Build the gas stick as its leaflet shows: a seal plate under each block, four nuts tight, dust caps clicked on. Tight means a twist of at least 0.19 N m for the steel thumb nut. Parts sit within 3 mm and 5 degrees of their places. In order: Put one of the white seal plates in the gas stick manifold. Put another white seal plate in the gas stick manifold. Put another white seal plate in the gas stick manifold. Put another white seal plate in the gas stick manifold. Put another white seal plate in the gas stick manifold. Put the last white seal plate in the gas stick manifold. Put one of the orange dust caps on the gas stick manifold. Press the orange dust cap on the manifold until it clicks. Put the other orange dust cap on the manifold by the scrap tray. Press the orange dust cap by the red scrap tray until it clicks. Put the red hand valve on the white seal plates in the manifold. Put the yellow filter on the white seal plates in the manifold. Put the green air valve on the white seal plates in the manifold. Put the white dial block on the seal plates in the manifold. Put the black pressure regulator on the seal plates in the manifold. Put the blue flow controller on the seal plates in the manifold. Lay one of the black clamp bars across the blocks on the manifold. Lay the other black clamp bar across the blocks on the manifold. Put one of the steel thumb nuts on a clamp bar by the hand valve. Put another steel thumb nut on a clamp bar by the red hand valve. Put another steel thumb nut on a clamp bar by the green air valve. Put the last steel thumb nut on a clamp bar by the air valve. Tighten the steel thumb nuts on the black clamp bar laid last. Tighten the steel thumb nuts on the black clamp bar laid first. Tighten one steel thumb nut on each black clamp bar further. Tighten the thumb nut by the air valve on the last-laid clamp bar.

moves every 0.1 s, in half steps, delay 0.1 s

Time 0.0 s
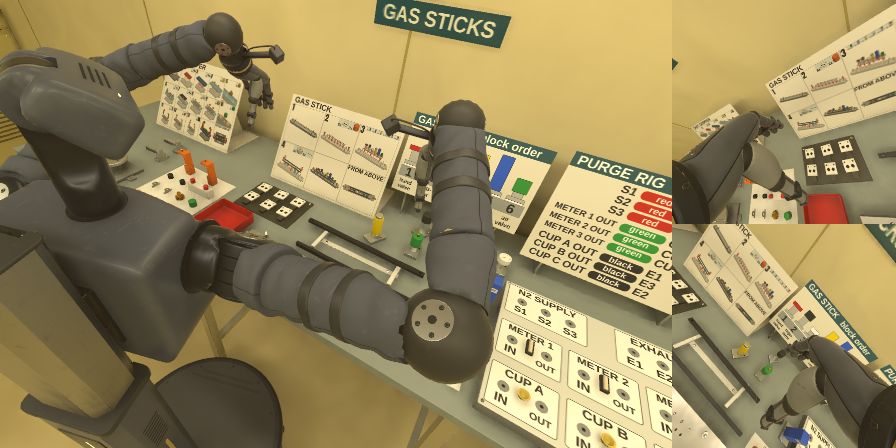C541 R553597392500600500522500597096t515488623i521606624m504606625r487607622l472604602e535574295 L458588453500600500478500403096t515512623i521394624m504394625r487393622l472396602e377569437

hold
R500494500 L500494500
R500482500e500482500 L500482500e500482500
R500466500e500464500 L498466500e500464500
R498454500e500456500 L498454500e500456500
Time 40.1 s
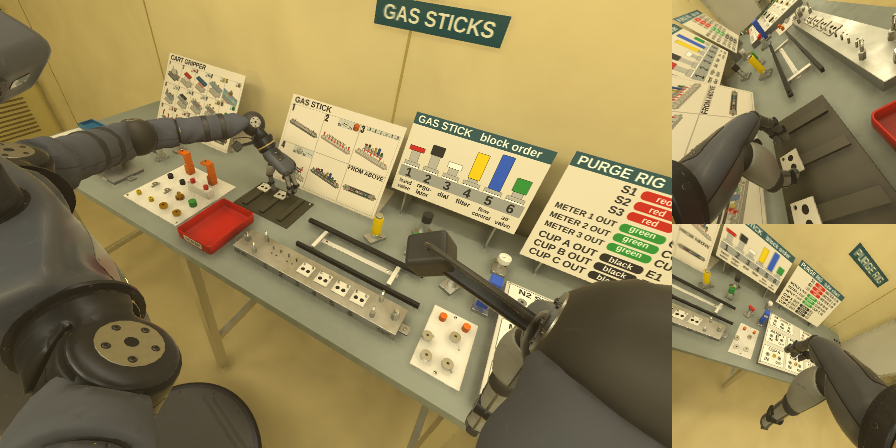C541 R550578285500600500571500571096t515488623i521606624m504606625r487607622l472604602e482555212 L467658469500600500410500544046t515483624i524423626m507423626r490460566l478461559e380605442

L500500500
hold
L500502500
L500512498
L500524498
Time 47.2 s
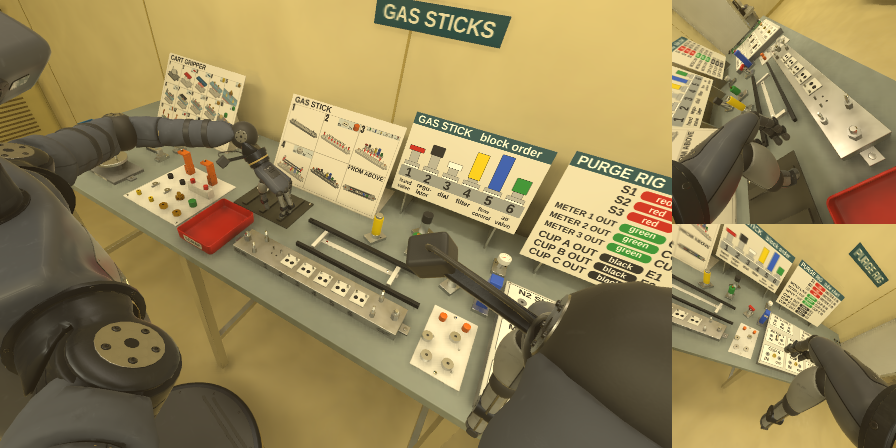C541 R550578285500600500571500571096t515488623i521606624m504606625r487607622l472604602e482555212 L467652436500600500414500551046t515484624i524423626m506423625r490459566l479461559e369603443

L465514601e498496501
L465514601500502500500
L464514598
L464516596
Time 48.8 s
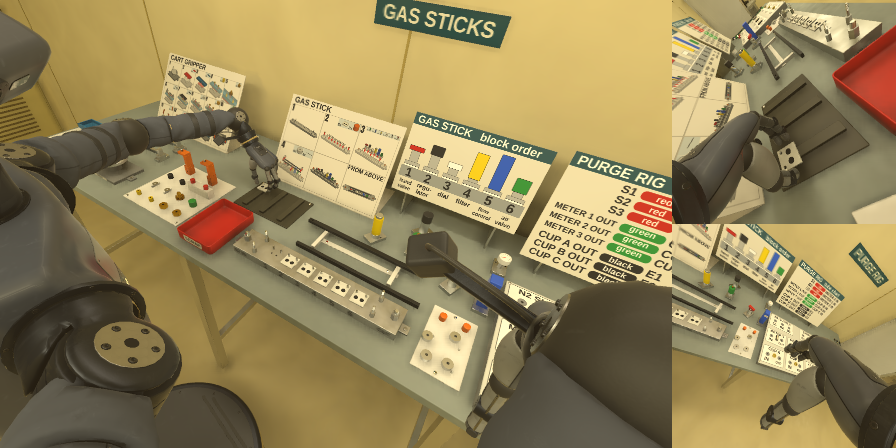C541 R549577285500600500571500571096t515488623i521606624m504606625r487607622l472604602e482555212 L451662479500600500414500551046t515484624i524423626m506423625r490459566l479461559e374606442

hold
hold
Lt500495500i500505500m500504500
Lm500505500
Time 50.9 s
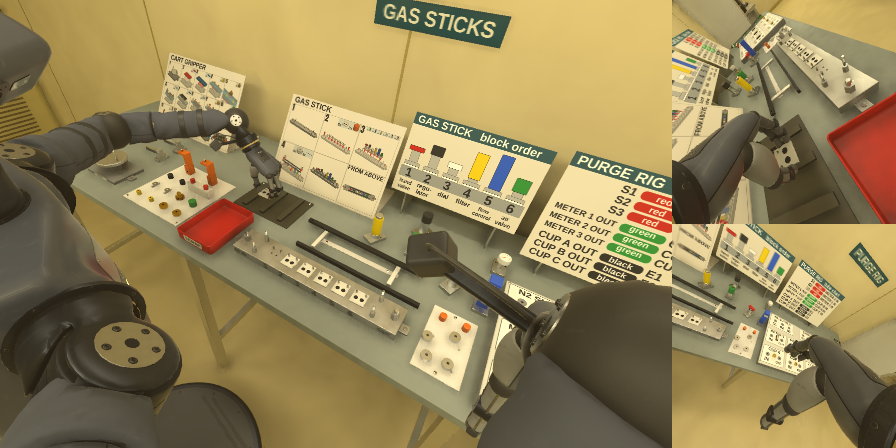C541 R549577285500600500571500571096t515488623i521606624m504606625r487607622l472604602e482555212 L458651451500600500414500551033t515478624i523429625m506429625r490459557l479460553e364602443

L522490400i500508499r500499499l500499499
L523490398
L525490399500502500500
L526490401
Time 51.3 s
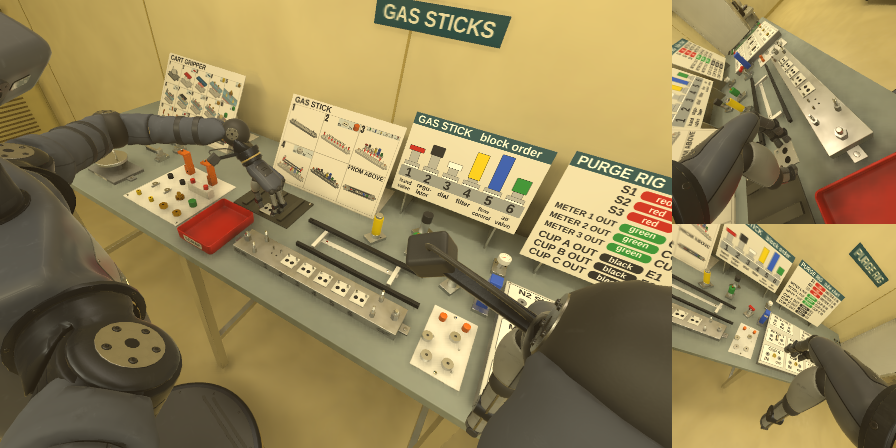C541 R549577285500600500571500571096t515488623i521606624m504606625r487607622l472604602e482555212 L464649429500600500414500551033t515478624i524429626m506429625r490458556l478459551e365602443

L526490403e534496502
L523494405498500500500
L519510422
L512532443
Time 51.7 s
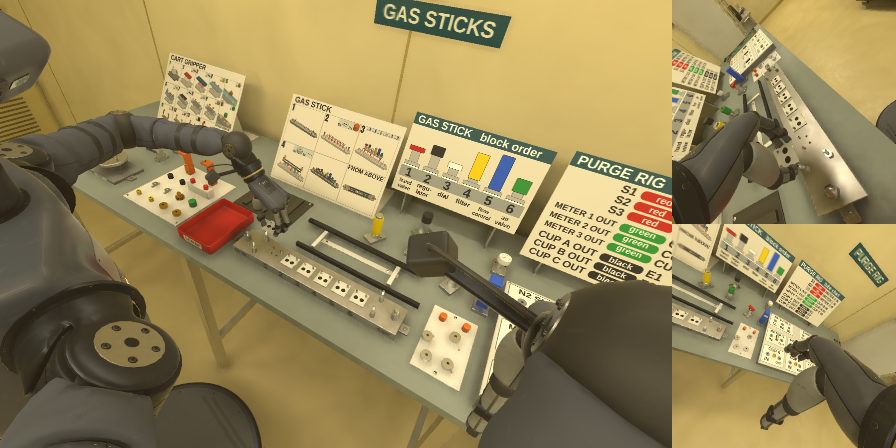C541 R550577285500600500571500571096t515488623i521606624m504606625r487607622l472604602e482555212 L469647408500600500414500551033t515478624i524430626m506429625r490458556l478459551e373602443

L505542470
L502540490
L500524498
hold
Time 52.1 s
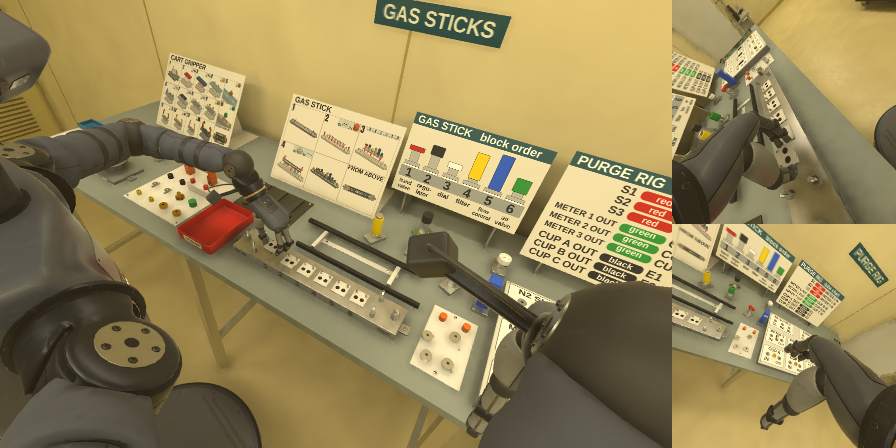C541 R549577285500600500571500571096t515488623i521606624m504606625r487607622l472604602e482555212 L471656400500600500414500551033t515478624i524430626m506429625r490458556l478459551e377607442

L500500500
hold
hold
L500506500
L500512500500498498500
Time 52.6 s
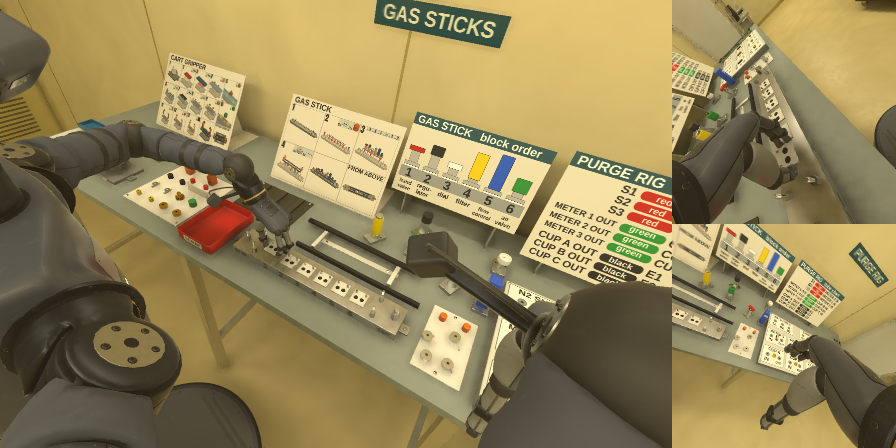C541 R550577285500600500571500571096t515488623i521606624m504606625r487607622l472604602e482555212 L471656400500600500414500551033t515478624i524430626m506429625r490458556l478459551e377607442

L500516500
L498514500500498500500
L500508500
hold
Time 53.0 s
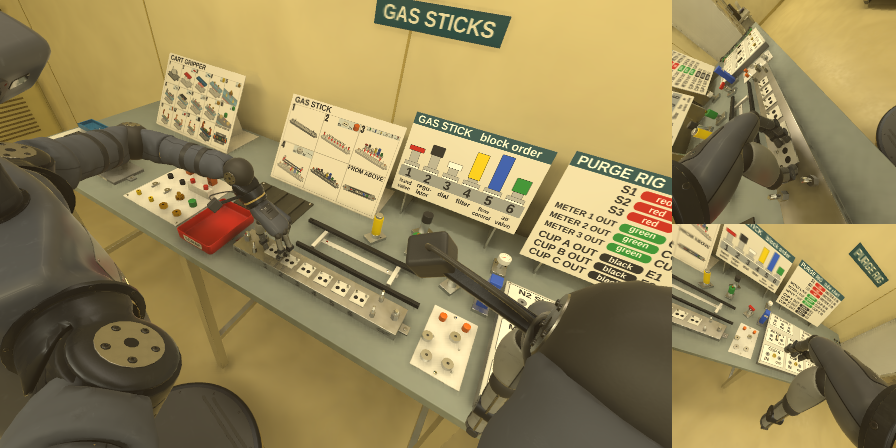C541 R549577285500600500571500571096t515488623i521606624m504606625r487607622l472604602e482555212 L471659400500600500413500550033t515478624i524430626m506429625r490458556l478459551e377608441

L500500500
hold
Lt501489498i499506499m500505499
Lt500496500i500502500m500502500
Lt500501500i500499500m500499500
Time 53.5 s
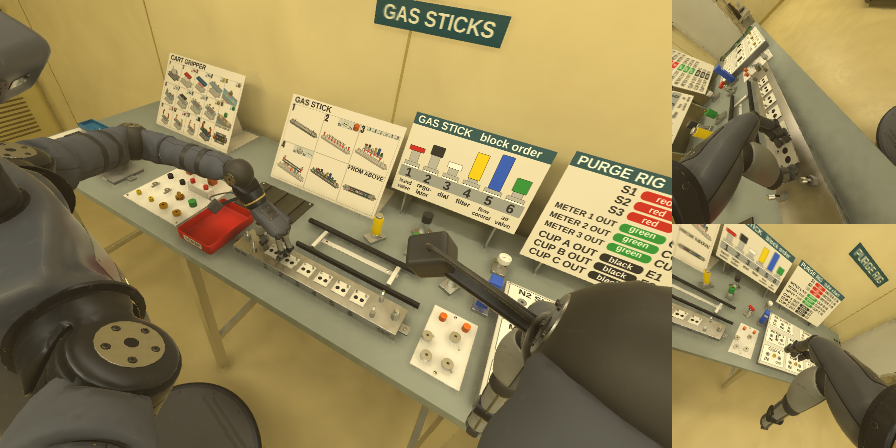C541 R549577285500600500571500571096t515488623i521606624m504606625r487607622l472604602e482555212 L471659400500600500413500550034t514478625i524429626m506429625r490458556l478459551e377608441

Lt500502500i500498500m500498500
Lt500503500i500497500m500497500
Lt500503500i500496500m500496500
Lm500498500
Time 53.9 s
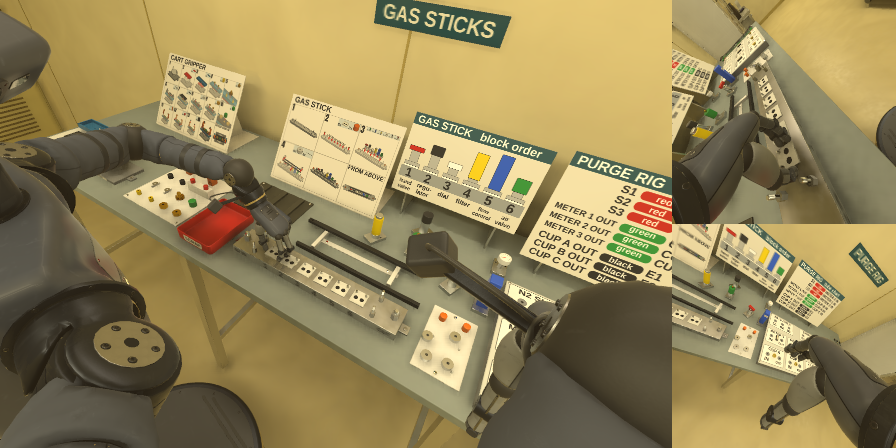C541 R549577285500600500571500571096t515488623i521606624m504606625r487607622l472604602e482555212 L471659400500600500413500550040t514481625i524426626m506425625r490458556l478459551e377608441

hold
hold
hold
L500498500
L500484500
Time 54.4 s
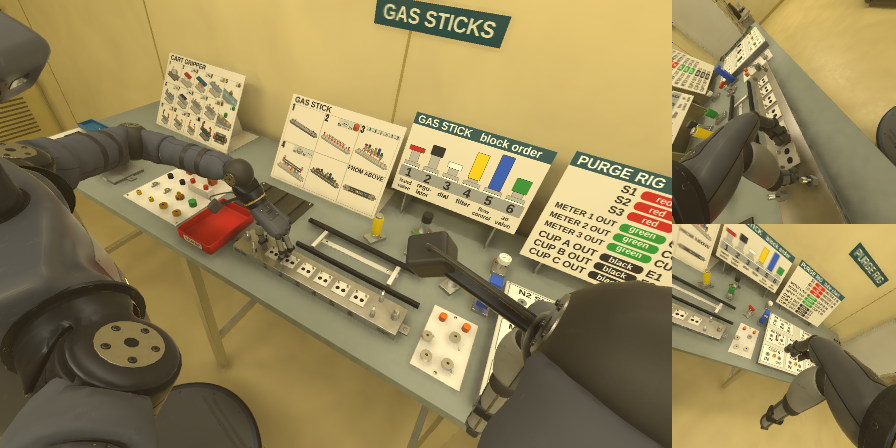C541 R549577285500600500571500571096t515488623i521606624m504606625r487607622l472604602e482555212 L471659400500600500413500550043t514482625i524424626m506425625r490458556l478459551e377608441

L500472500i500499500r500501502l500501501
L500480500t501500500r500501504
Ll501502505
Li499500500r500501506l501501504
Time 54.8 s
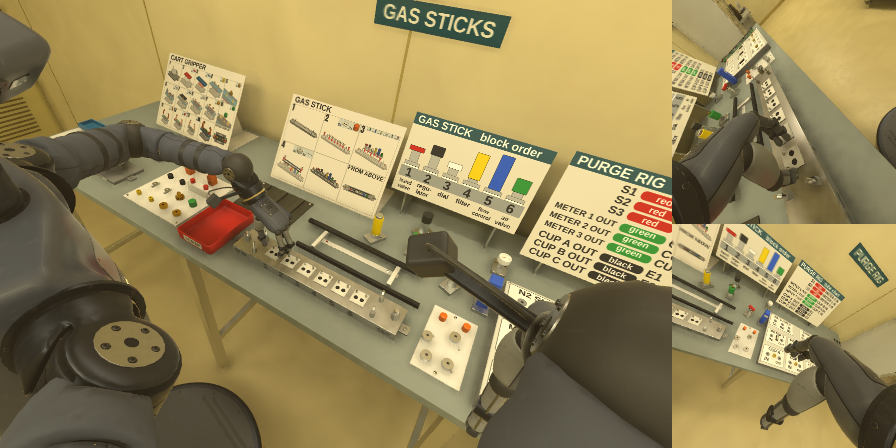C541 R549577285500600500571500571096t515488623i521606624m504606625r487607622l472604602e482555212 L471655400500600500413500550043t515482625i524424626m506425625r490459559l478460552e377607442

Lr500501505
Lr500501505l500500502
Rr500499500 Lr500500502
Ri501500500m501500500r500480501l501492504 Li500501500r500500502l500500502
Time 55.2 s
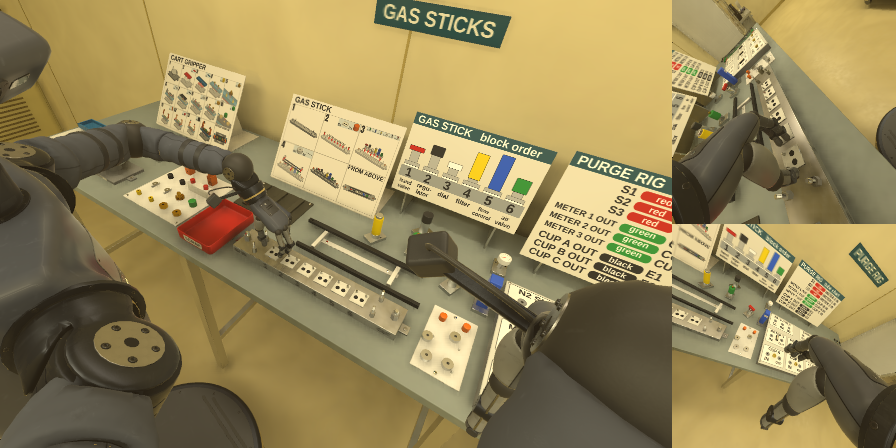C541 R549577285500600500571500571096t515488623i521606624m504606625r487607622l472604602e482555212 L471655400500600500413500550043t515482625i523424626m506425625r490460565l478461557e377607442

Ri502500500m502500500r501448487l503463506
Rr502437457l507439486 Ll500500502
Ri502500500r502457447l506446460
Rr502485460l505472455 Ll501500501
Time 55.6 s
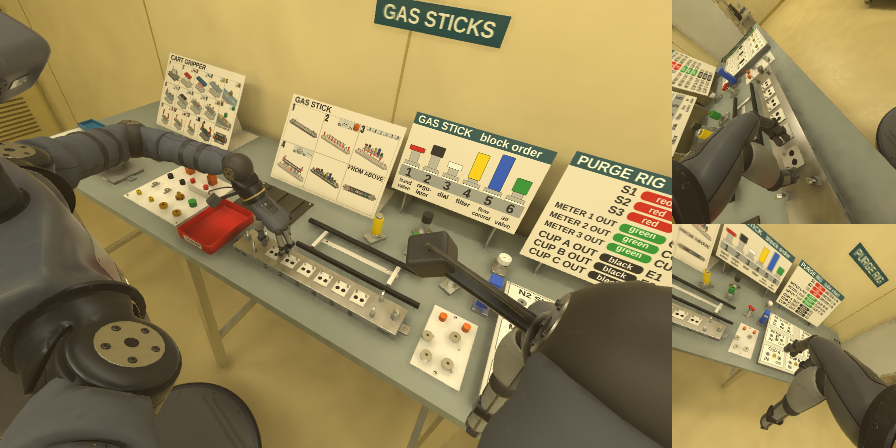C541 R549577285500600500571500571096t515488623i523606624m506606625r489545595l476552601e482555212 L471655400500600500413500550043t515482625i523424626m506425625r490460566l478461559e377607442

Rr501499486l501496473
Rr500500498l500500491
R501502502t500504501i500493501m500496500r500500497l500501495 L498496501
R506518516500498500500t500512501i500485501m500488500 L495476505500498500500
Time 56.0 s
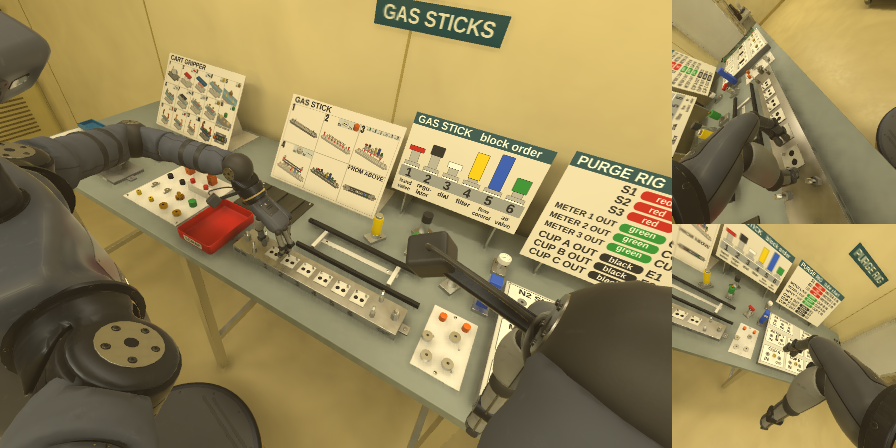C541 R550577285500600500571500571096t515488623i524605624m506606625r490540569l479539563e482555212 L471655400500600500413500550043t515482625i523424626m506425625r490460566l479461559e377607442

R513536532500496500500t500511501i500486501m500488500 L487458511500492500500
R519554550500496500500t500513500i500489500m500488500 L462454528500478500500e451466509
R524566561500494500500t500512500i500489500m500488500 L435458546500466500500
R525572568500494500500t500513500i500489500m500488500 L420462559500458500500
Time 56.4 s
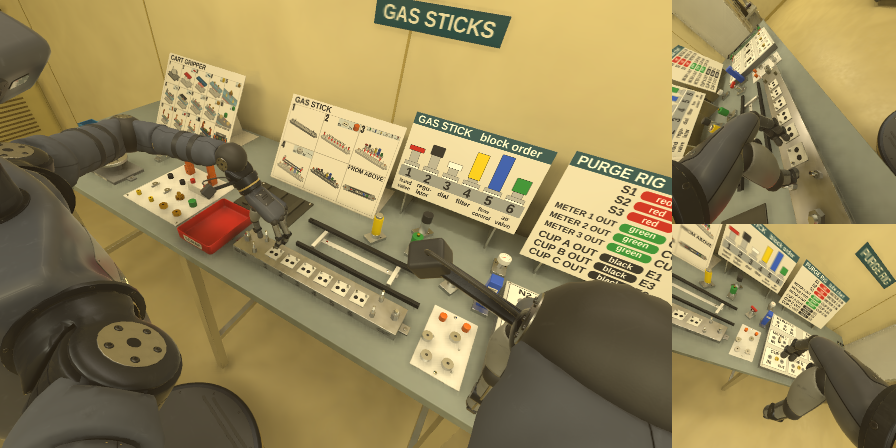C541 R553587294500600500569500573073t515502624i524588626m506592625r490540566l479539560e491557215 L465647404501600500408500540043t515482625i523424626m506425625r490460566l479461559e366601443

R524572570500494498500t500513500i500489500m501488500 L415466562500454502500
R527574568500494498500t500511500i500488500m501488500 L415466562500454502500
R528570564500494500500t500510500i500489500m500488500e566546535 L420468559500456500500
R521554548500496500500t500509500i500494500m500490500 L440476543500466500500
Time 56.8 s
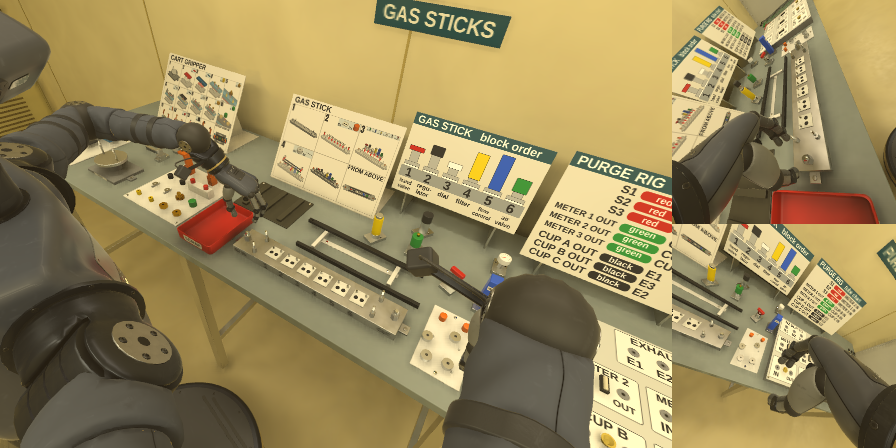C541 R558603309500600500565501576043t515517624i524573626m507576625r490540566l479539560e505565222 L447639417501600500400501506043t515482625i523424626m506425625r490460566l479461559e342594438

R515536532500496498500t500504500i500496500m500495500 L460482529500478502500
R510528527t500503500m500497500 L468486523500484502500
R510528525i500497499 L468488523500484500500
R510528525502498500500t499500500i500500499e520522517 L468488523500482500500
